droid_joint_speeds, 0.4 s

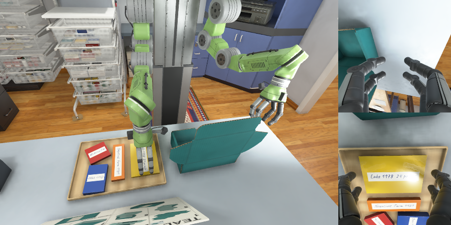R joints 4 -7 78 27 42 -122 36, 541 -230 923, 0 0 -100, 100 4 0, 126, tips 19 -85 138, 18 82 140, -18 82 141, -18 -82 140. L joints 18 -23 87 55 68 -136 -51, 514 266 1030, 25 -20 -95, 4 98 -20, 39, tips 18 27 147, 18 -27 146, -18 -28 146, -18 27 147. Torso joints 763. Base. Camera 955 -227 1500, -74 16 -65, 17 98 5

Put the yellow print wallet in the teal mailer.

[0.01, 0.00, -0.07, 0.01, -0.05, 0.09, -0.04, 0.00, 0.000, 0.005, 0.007, 0.000, 0.003, 0.002, 0.000, 0.004, 0.003, 0.000, -0.002, 0.003, 0.00, 0.01, -0.01, 0.00, 0.00, 0.00, 0.00, 0.69, 0.000, 0.000, 0.000, 0.000, 0.000, 0.000, 0.000, 0.000, 0.000, 0.000, 0.000, 0.000, 0.000, 0.000, 0.000, 0.000]
